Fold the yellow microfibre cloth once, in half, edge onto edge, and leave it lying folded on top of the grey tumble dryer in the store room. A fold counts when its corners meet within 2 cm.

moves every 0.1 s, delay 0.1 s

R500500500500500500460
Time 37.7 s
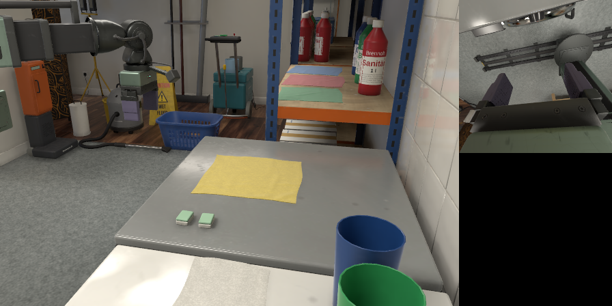C521 R444566487500600500476500403094e423517473

R513500503500503500460
R532500509500508500460
R545500513500511500500
R547500513500511500460
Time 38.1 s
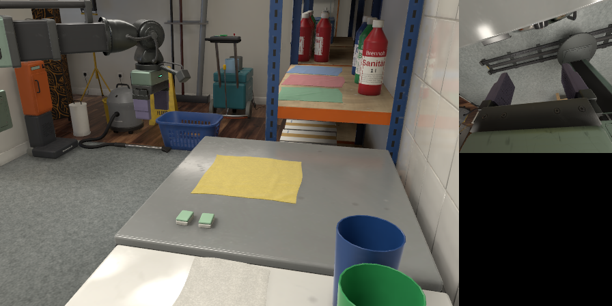C521 R456566491500600500466500406071e434517477

R547500512500511500460
R547500512500512499469
R547500513500512499500
R547500513500511500500
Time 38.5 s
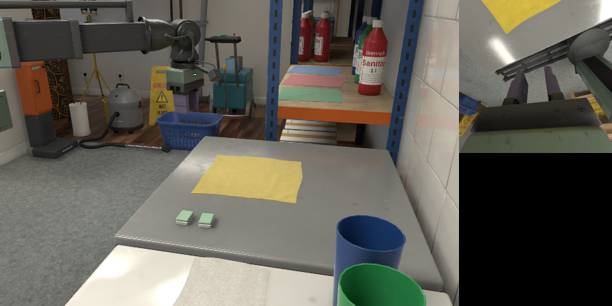C521 R474566496500600500452500412026e450517482

R547500513500511500500
R546500513500511499500
R533500509500508499500
R515500504
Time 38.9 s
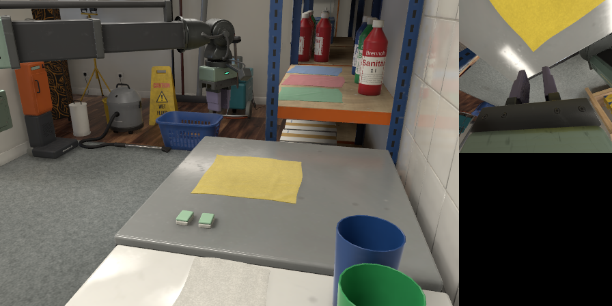C521 R495566502499600500437499422026e473517490

hold
hold
hold
R499502500
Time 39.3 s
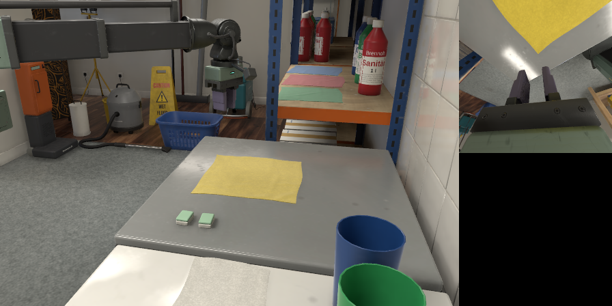C521 R496566502500600500437500423026e474517490

R500508500e499508500
R500515500e500515500
R500522500e500519500
R500527500500501500500e500522500
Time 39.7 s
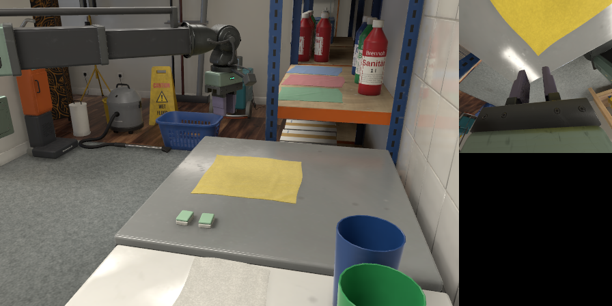C521 R496571502500600500437500423026e474521490

R500528500e500522500
R500528500e500521500
R500528500e500521500
R500528500e500521500
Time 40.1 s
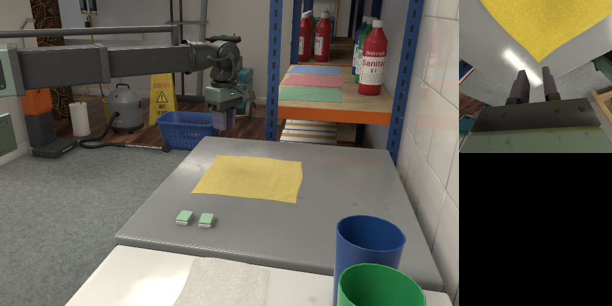C521 R496582502500600500436500423026e474533490

R500528500e500521500
R500528500e500521500
R500526500e500521500
R500521500e500521500
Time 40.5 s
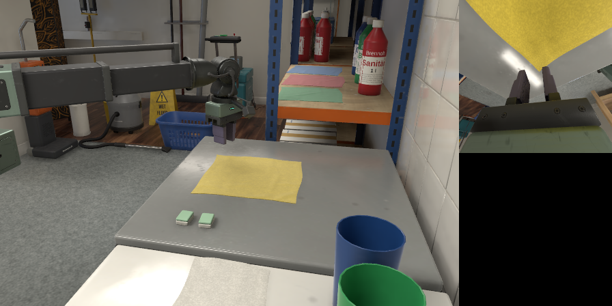C521 R496592502500600500436500423026e474543490

R500513500e500513500
hold
hold
R500499500
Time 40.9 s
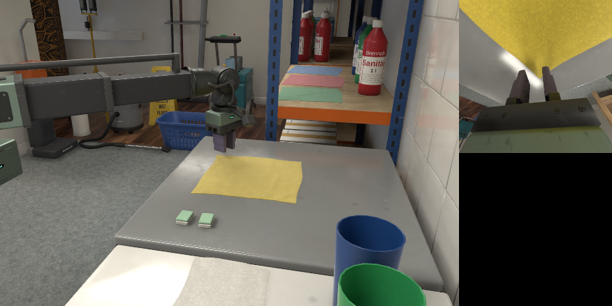C521 R496595502500600500436500423026e474547490

hold
hold
R501500496500499500500
R503500491
R503500491
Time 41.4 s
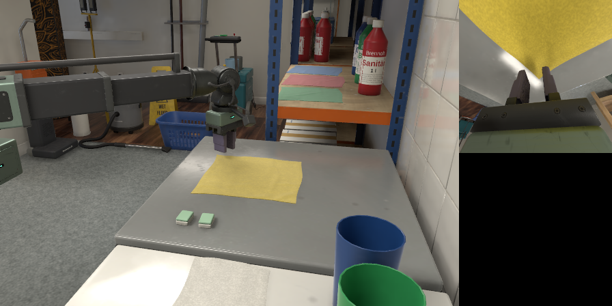C521 R496595500500600500437500423026e474546489

hold
hold
hold
R500502500
R500509500e500509500
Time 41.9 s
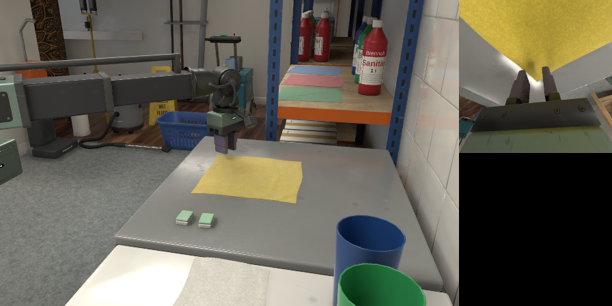C521 R497596499500600500437500423026e474547488

R500515500e500515500
R500516500e500516500
R500510500e500511500
hold
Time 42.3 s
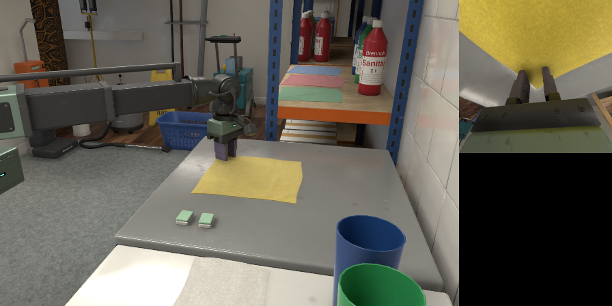C521 R497601499500600500437500423026e474553488

R500501500
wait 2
R499501499500499500490
R498501498500499500490
R498501497500500500490
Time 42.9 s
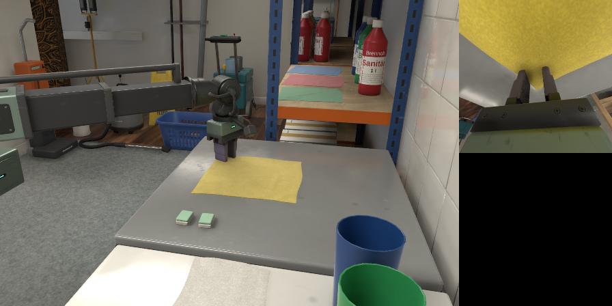C521 R496601499500600500437500422026e474552487

R498501497
R497501497
R498501497500500500492
R499501498500500500492
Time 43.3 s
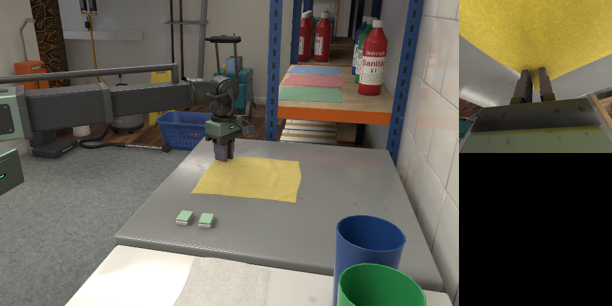C521 R495601498500600500437500422010e473553486

R500501499499500500495
hold
hold
hold
